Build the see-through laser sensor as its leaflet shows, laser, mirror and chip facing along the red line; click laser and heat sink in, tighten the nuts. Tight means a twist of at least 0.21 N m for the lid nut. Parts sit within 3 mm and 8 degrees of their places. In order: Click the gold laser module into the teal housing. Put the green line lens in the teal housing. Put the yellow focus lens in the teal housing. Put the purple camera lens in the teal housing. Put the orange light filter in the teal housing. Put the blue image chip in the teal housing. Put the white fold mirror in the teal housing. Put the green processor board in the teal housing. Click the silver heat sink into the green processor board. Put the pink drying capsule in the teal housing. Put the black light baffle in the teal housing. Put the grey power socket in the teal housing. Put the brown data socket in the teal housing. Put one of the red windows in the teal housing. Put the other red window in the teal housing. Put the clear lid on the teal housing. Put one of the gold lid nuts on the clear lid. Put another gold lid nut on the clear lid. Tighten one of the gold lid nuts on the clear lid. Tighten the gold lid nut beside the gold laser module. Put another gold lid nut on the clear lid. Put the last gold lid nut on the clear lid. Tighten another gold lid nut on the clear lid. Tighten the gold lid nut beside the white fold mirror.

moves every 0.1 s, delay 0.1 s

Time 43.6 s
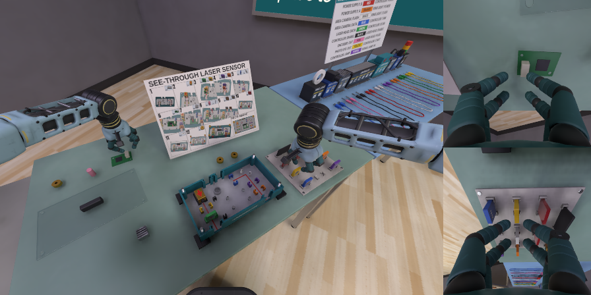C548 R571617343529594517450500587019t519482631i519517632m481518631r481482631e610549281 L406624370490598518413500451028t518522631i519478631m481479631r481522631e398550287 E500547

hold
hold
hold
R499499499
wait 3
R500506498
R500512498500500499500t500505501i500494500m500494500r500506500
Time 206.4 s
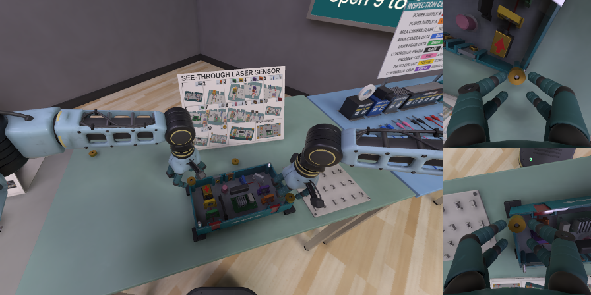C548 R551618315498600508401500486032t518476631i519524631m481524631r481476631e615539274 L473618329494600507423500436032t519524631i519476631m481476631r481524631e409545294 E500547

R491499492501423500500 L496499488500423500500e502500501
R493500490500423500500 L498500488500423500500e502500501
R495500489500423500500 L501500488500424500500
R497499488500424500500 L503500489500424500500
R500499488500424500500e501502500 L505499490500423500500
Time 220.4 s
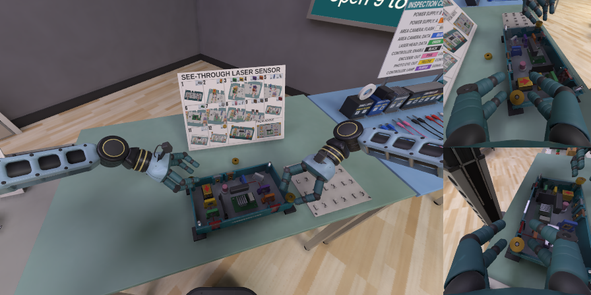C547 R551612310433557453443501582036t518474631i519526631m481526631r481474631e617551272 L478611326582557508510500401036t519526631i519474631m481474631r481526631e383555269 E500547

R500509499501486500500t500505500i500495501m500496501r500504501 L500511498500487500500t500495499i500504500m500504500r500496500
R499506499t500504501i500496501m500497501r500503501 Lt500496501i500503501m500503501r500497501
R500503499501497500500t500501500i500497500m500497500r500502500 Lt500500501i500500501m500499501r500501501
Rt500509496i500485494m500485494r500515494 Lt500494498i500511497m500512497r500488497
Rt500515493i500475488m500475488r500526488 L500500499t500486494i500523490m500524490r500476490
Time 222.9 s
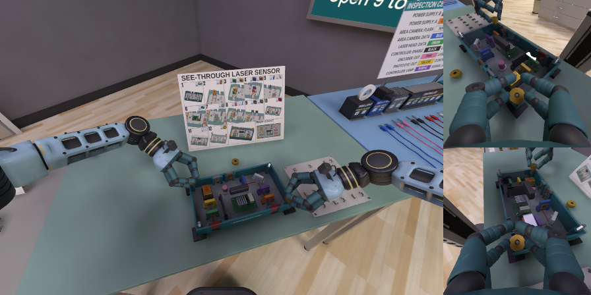C548 R551616311418557498498500600000t519492626i519503623m481519630r481482630e627554249 L478616325572557461453500412000t519509626i519496624m481481630r481519630e397561285 E500547

Rt500498501i500502501m500482493r500518493 Lt500499500i500503499m500523490r500477490
Rt500492503i500510504m500491497r500508497 Lt500505502i500494503m500513495r500486495
Rt500488504i500517506m500499500r500501500 Lt500511504i500485505m500503499r500496499
Rt500494502i500510504m500493498r500506498 Lt500511504i500484506m500501500r500499500
Rt500507497i500491496m500480491r500520492 Lt499500500i500499500m500514496r500486495
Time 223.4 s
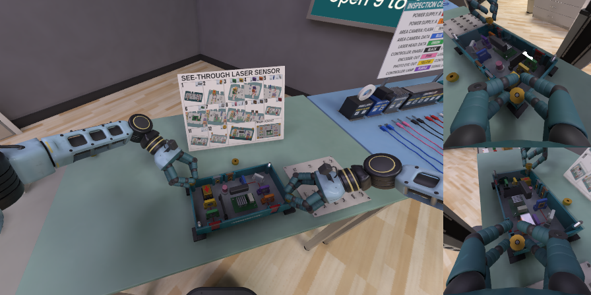C547 R551616311418557502503500600010t519484629i519510627m481520631r481481630e627554247 L478616325570557457448500415005t519513628i519492626m481481630r481519630e399561287 E500547

Rt500518492i500475486m500468483r500531484 L500499499t500487494i500518491m500526488r500474487
Ri500477487 Lt500482492i500526486m500531484r500469483
R499499499t500508496i500488493m500470484 Li500519489
Rt500501500i500497499m500477490r500523490 Lt500495498i500507496m500527487r500473487
Rt500495502i500506503m500487495r500513495 Lt500502501i500498501m500518493r500482493
Rt500489504i500515506m500497499r500503499 Lt500508503i500489504m500509497r500491497
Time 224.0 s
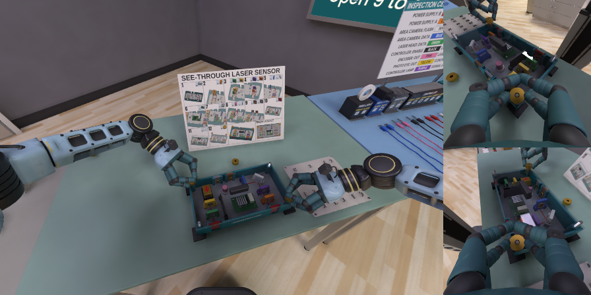C547 R551616311418557502503500600000t519491626i519503623m481519630r481482630e627554247 L478616325570557457448500415000t519508626i519498623m481482630r481519630e399561287 E500547

Rt500489504i500516506m500499500r500501500 Lt500512504i500483506m500501500r500499499
Rt500501500i500501500m500487495r500513495 Lt500506503i500490504m500506499r500493498
Rt500514494i500482491m500474488r500526488 Lt500493497i500509496m500520492r500479491
Rt500518492i500474486m500469484r500531484 Lt500482492i500525487m500531484r500468484
Ri500481490 Lm500531484
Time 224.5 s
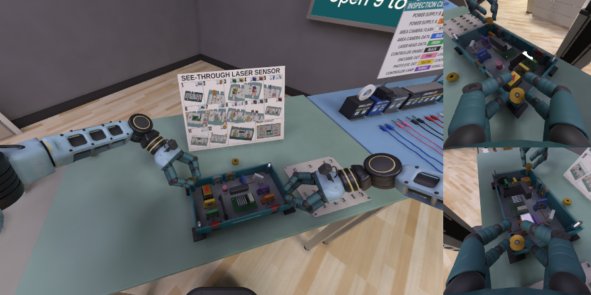C548 R551616311418557502503500600005t519488627i519509626m481519630r481481630e627554247 L478616325570557457448500415013t519516629i519487628m481481630r481519630e399561287 E500547

Rt500505498i500491495m500472486r500529486 Lt500492496i500513493
Rt500499501i500500501m500480492r500520492 Lt500498499i500504498m500524489r500475488
Rt500493503i500509504m500490497r500510497 Lt500504502i500496502m500515494r500484494
Rt500487504i500517506m500499500r500501500 Lt500510504i500487505m500505498r500494498
Rt500491503i500513504m500496499r500504499 Lt500512504i500483506m500501500r500499500
R499500499t500505498i500494497m500483493r500517493 Lt500502501i500496502m500511497r500489496
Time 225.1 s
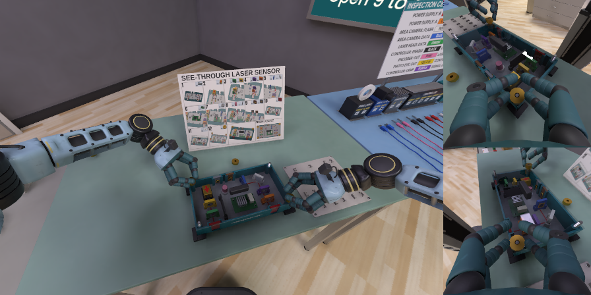C547 R551616311418557502503500600009t519485628i519510627m481520630r481481630e627554247 L478616325570557457448500415003t519513627i519493625m481481630r481519630e399561287 E500547

Rt500517493i500477488m500471485r500529486 Lt500489496i500514494m500524490r500476490
Rt500517492i500476487m500469484r500531484 Lt500482492i500525487m500531484r500468484
Rt500510496i500485492 Lr500469484
Rt500503499i500496498m500476489r500524489 Lt500494497i500509494m500529485r500471485
Rt500497502i500504503m500485495r500515495 Lt500501500i500501500m500520491r500480491
Rt500490504i500513506m500495499r500505499 Lt500507503i500491504m500510496r500489496
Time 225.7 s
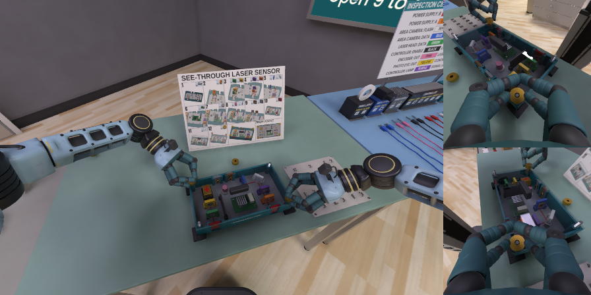C547 R550616311418557502503500600000t519491626i519502623m481518630r481482630e627554247 L478616325570557457448500415000t519508626i519497623m481482630r481519630e399561287 E500547

Rt500488504i500517506m500499500r500501500 Lt500513505i500482507m500501500r500499500
Rt500498501i500504502m500489497r500511497 Lt500509503i500487505m500504499r500496499
Rt500511495i500486493m500476490r500524490 Lt500495498i500505497m500518493r500482493
Rt500519492i500474486m500469484r500531484 Lt500483492i500523487m500530485r500470485
Rt500514493i500480488 Lt500483493i500525487m500531484r500469484
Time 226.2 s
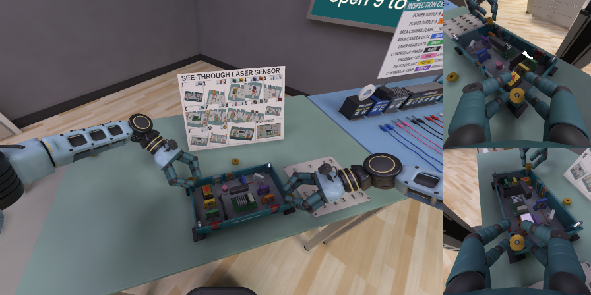C547 R551616311418558502503500600008t519486628i519510627m481519630r481481630e627554247 L478615325570557457448500415015t519517629i519486628m481481630r481519630e399561287 E500547

Rt500506497i500490494m500471485r500529485 Lt500490496i500515492
Rt500499501i500499500m500480492r500520492 Lt500497500i500504499m500524489r500475489
Rt500493503i500509504m500490497r500510497 Lt500503502i500495502m500515494r500484494
Rt500487504i500517506m500499500r500501500 Lt500510503i500487505m500505498r500494498
Rt500491503i500514505m500498499r500502499 Lt500512504i500484506m500501500r500499500
Rt500504499i500496498m500484494r500516494 Lt500504501i500495502m500509497r500490497
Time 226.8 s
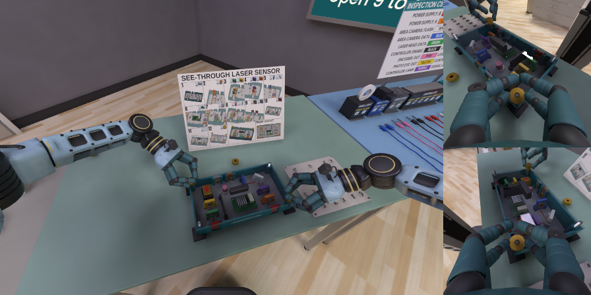C547 R551616311418558502503500600008t519485629i519510627m481520631r481481630e627554247 L478616325570557457448500415003t519512628i519493625m481481630r481519630e399561287 E500547

Rt500517493i500478488m500471486r500529486 Lt500490496i500513494m500523491r500477490
Rt500518492i500475486m500469484r500531484 Lt500481491i500525486m500532484r500468483
Rt500510495i500484491 Lt500485493i500521488m500531484
Rt500503499i500494498m500475488r500525488 Lt500494497i500510494m500529485r500470485
Rt500497501i500503502m500484494r500516494 Lt500500501i500501500m500521491r500479491
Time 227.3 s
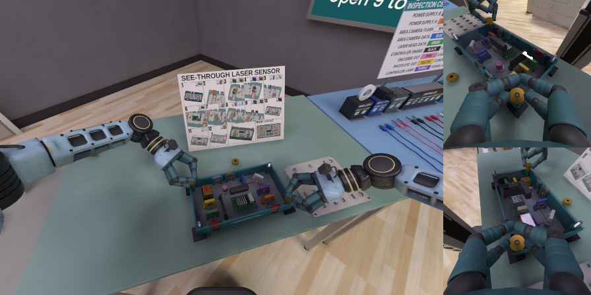C547 R550616311418557502503500600000t519492626i519502623m481518630r481482630e627554247 L478616325570557457448500415000t519508625i519497623m481482630r481519630e399561287 E500547

Rt500491503i500512505m500494498r500506498 Lt500507503i500492504m500511496r500488496
Rt500488504i500517506m500499500r500501500 Lt500512505i500483507m500501500r500498500
Rt500497501i500505502m500489496r500511496 Lt500510503i500486505m500502499r500497499
Rt500510496i500486494m500476490r500524490 Lt500497499i500504499m500516494r500484494
Rt500518492i500475486m500469484r500531484 Lt500484493i500522489m500529486r500471486
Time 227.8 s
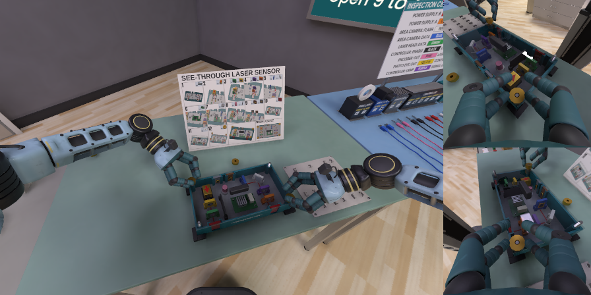C547 R551616311418557502503500600014t519483629i519513628m481519630r481481630e627554247 L478615325570557457448500415019t519519630i519484629m481480630r481520631e399561287 E500547

Ri500480488 Lt500482492i500525486m500531484r500469484
Rt500507497i500490494m500471485r500529485 Lt500489495i500516491
Rt499500500i500499500m500479491r500521491 Lt500497499i500505497m500525488r500474488
Rt500494503i500508504m500489496r500511496 Lt500503502i500496502m500516494r500483494
Rt500488504i500517506m500499499r500501499 Lt500509503i500488505m500506498r500493498
Ri500515505m500498499r500502499 Lt500512504i500483506m500501500r500499500
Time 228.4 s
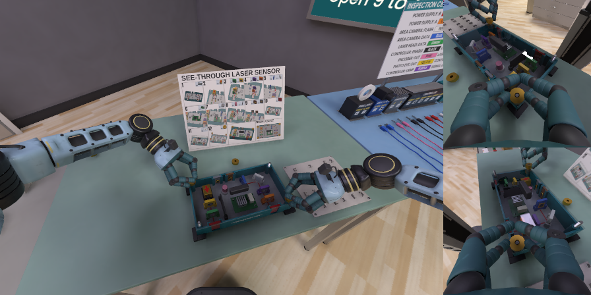C547 R550616311418557502503500600000t518489627i519504624m481519630r481481630e627554247 L478615325570557457448500415000t519509627i519496624m481482630r481519630e399561287 E500547

Rt500503499i500497498m500484494r500516494 Lt500504501i500494502m500509497r500490496
Rt500516493i500478489m500472487r500528487 Lt500490496i500513494m500523491r500477490
Rt500518492i500475486m500469484r500531484 Lt500482491i500525486m500532483r500468483
Rt500511495i500484491r500530485 Lt500486493i500521488m500531484r500469484
Rt500503499i500495498m500475489r500525489 Lt500494497i500510494m500529484r500470484
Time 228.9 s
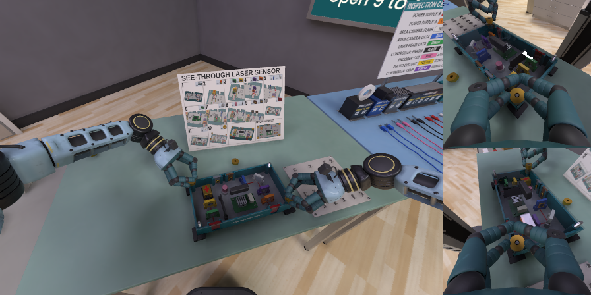C547 R550616311418557502503500600000t519492625i519502623m481518630r481482630e627554247 L478615325570557457448500415000t519508625i519497623m481482630r481519630e399561287 E500547

Rt500497502i500503502m500484494r500516494 Lt500500501i500501500m500521491r500479491
Rt500491503i500512505m500494498r500506498 Lt500507503i500492504m500511496r500488496
Rt500488504i500517506m500499500r500501500 Lt500512505i500483507m500501500r500498500
Rt500496501i500506502m500491497r500509497 Li500485505m500502499r500497499
Rt500509496i500487494m500478491r500522491 Lt500497499i500503498m500516494r500484494
Rt500518492i500475486m500469484r500531484 Lt500484493i500522489m500529486r500471486
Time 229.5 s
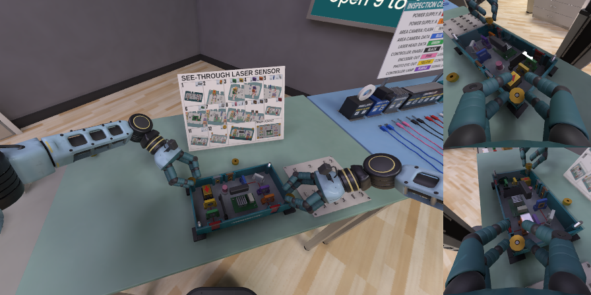C547 R550616311418557502503500600015t519483629i519514628m481519630r481481630e627554247 L478615325570557457448500415019t519519630i519484629m481480630r481520631e399561287 E500547

R499499499500502500500i500479488 L500500499501501500500t500482492i500525487m500531484r500469484e502497502
R499499498500508500500t500507497i500489494 L500500499501507500500t500489495i500517491e509498507
R500500498500514500500t500501500i500499500m500478491r500522491 L500500499500513500500t500496498i500506497m500526487r500474487
R500499498500517500500t500495503i500507504m500488496r500512496 L500500499500517500500t500502501i500497502m500517494r500482493
R500499498500518500500t500488504i500516506m500497499r500502500 L500500499500518500500t500509503i500488505m500507498r500492497
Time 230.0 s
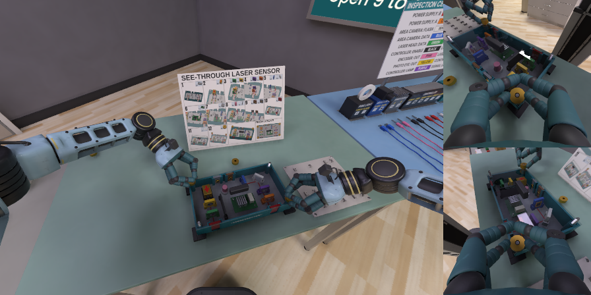C547 R550616311419558510512500599000t519491626i519503624m481519630r481482630e628554244 L478615325566557452441500419000t519509626i519497624m481482630r481519630e401560289 E500547

R499499499500517500500t500489504i500516506m500498500r500500501 L499500499500517500500t500512504i500483506m500501500r500499499
R499500499500516500500t500502499i500499499m500484494r500514495 L499500499500516500500t500505502i500492503m500507498r500491497
R499500499500514500500t500515494i500480490m500471487r500527488 L500500498500515500500t500492497i500511495m500521492r500477491
R499500499501513500500t500518492i500474486m500468483r500531484 L500499498500513500500t500482492i500525486m500531484r500467483
R499499499501511500500i500482490 L501500498500512500500i500522488
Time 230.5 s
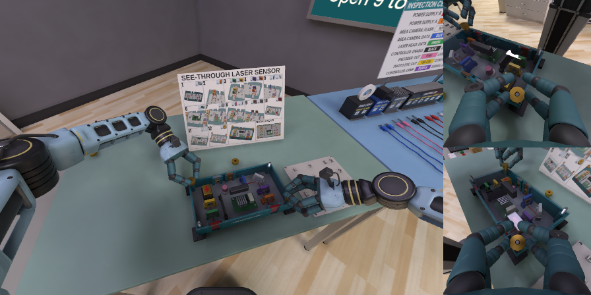C547 R551616312423558528534500594000t519491626i519504624m481519631r481482630e628555235 L477615325554557438424500435004t519512627i519492626m481482630r481519630e410562294 E500547

R499499499500509500500t500504499i500494497m500473487r500526488 L501500498500510500500t500492496i500512493
R499499499500506500500t500498501i500503501m500482492r500517493 L501500497t500499500i500502500m500521491r500478490
Rt500491503i500512505m500492497r500507498 Lt500506502i500493503m500512496r500487495
Rt500488504i500517506m500499499r500501500 Lt500512504i500484506m500502500r500497499
Rt500495502i500508503m500491497r500508498 Lt500511504i500484506m500500501r500499500
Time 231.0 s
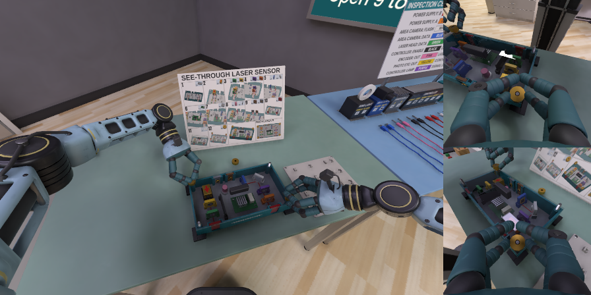C548 R551616312426558535544500590001t519488627i519506625m481520630r481481630e628555231 L477615325547557433418500443000t519510627i519496624m481482629r481519630e416562297 E500547

Rt500508497i500489495m500478491r500521492 Lt500498500i500501500m500514496r500485495
Rt500518492i500474487m500468484r500531484 Lt500485494i500520490m500527488r500472487
Ri500478488 Lt500482492i500526486m500531484r500468484
Rt500507497i500490494m500471485r500528485 Li500518490r500469484
Rt500500501i500500501m500480491r500520491 Lt500497499i500505498m500525489r500475489
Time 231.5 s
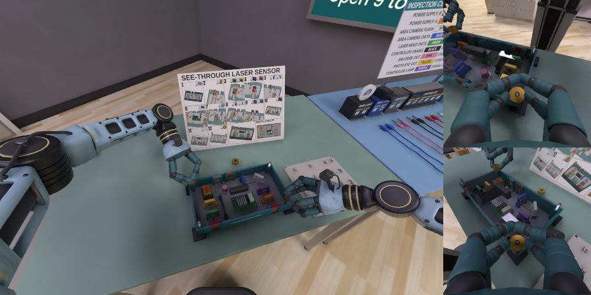C548 R551616312427558536544500590000t519491626i519502623m481519630r481482630e628555232 L477615325547557433418500443000t519508626i519497623m481481630r481519630e416562297 E500547

Rt500493503i500509504m500489496r500510497 Lt500504502i500496502m500516494r500484494
Rt500488504i500517506m500499499r500501500 Lt500510504i500487505m500506498r500494498
Rt500492503i500513505m500496499r500503499 Lt500512504i500483506m500501500r500499500
Rt500505498i500495497m500482493r500517493 Lt500502501i500495502m500511497r500489497
Rt500517492i500477488m500470485r500529485 Lt500489495i500514493m500524489r500476489
Rt500517492i500475487m500468484r500531484 Lt500482491i500525486m500532483r500468483
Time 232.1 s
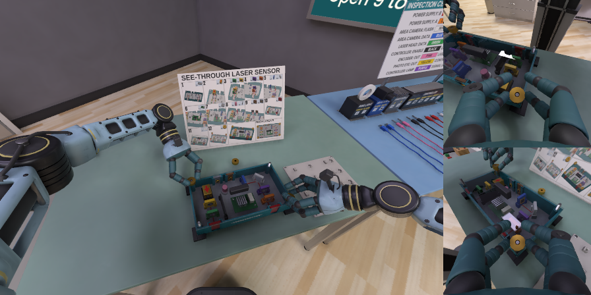C548 R551616312427558536544500590008t519486628i519511627m481520630r481481630e628555232 L477615325547557433418500443015t519517629i519486628m481481630r481519630e416562297 E500547

Rt500509495i500485491m500469484 Lt500486494i500520489m500531484
Rt500503499i500495498m500475489r500524489 Lt500494497i500509495m500529485r500471485
Rt500496502i500504502m500484494r500515494 Lt500501501i500500501m500520492r500480492
Rt500490504i500513506m500494499r500505499 Lt500507503i500491504m500511496r500489496
Rt500488504i500517506m500499500r500501500 Lt500513505i500483507m500501500r500499500
Rt500498501i500504502m500489497r500510497 Lt500509503i500487505m500504499r500496499
